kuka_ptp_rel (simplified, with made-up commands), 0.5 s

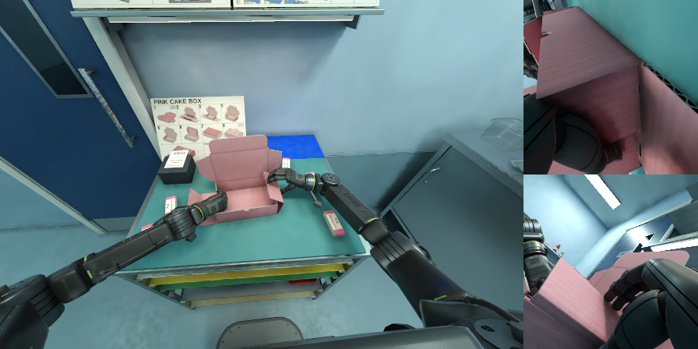R joints 34 29 -36 64 141 -66 -101, 547 -88 955, 15 84 -51, 9 51 86, 65, tips 13 -12 103, 18 67 105, 3 65 105, -10 65 102, -23 68 92. L joints 34 48 -65 108 4 -25 -18, 544 121 899, 86 10 -51, -11 99 1, 0, tips 8 -33 103, 17 -43 104, 5 -43 106, -11 -43 101, -23 -42 91. Torso joints 780. Base. Head -5 46. Camera 129 -9 1452, 69 -6 -72, -9 -100 0

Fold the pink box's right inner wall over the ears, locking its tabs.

R: PTP_REL {A1 2.33, A2 2.71, A3 -4.56, A4 3.26, A5 -2.37, A6 4.04, A7 3.70}
R: GRIP(37.3)
R: SET_thumb({thumb_x -0.7, thumb_y 12.3, thumb_z 2.4})
R: SET_index({index_x 0.0, index_y -3.5, index_z -1.0})
R: SET_middle({middle_x 0.0, middle_y -3.3, middle_z -1.0})
R: SET_ring({ring_x 0.0, ring_y -6.5, ring_z 0.0})
R: SET_little({little_x 0.1, little_y -6.7, little_z -0.1})
L: PTP_REL {A1 0.09, A2 0.06, A3 -0.04, A4 0.10, A5 0.11, A6 -0.08, A7 -0.02}
